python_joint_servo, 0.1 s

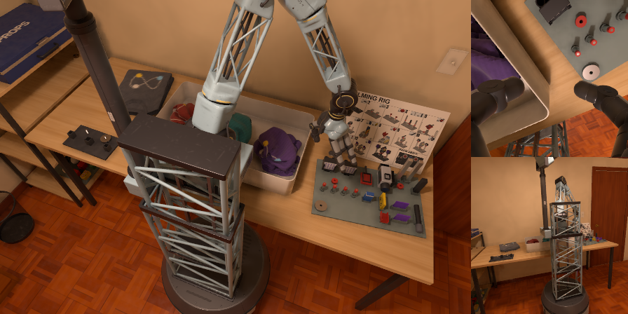R joints 19 24 -38 132 29 32 46, 350 -363 235, 1 1 -100, -56 -83 -1, 58, tips 0 -42 165, 30 124 157, 0 40 168, -30 125 157. Torso joints 580. Base. Camera -507 -310 1181, 57 22 -79, 36 -93 0
arm.servo_j([0.326, 0.413, -0.658, 2.304, 0.499, 0.565, 0.795])
arm.gripper.move(0.058)
arm.move_thumb(0.000, -0.042, 0.165)
arm.move_index(0.030, 0.124, 0.157)
arm.move_middle(0.000, 0.040, 0.168)
arm.move_ring(-0.030, 0.125, 0.157)
torso.move(0.580)
base.move(0.000, 0.000, 0.000)

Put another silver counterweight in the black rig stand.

arm.servo_j([0.412, 0.450, -0.768, 2.335, 0.608, 0.560, 0.570])
arm.move_thumb(0.000, -0.042, 0.166)
arm.move_middle(0.000, 0.040, 0.167)
arm.move_ring(-0.030, 0.124, 0.157)
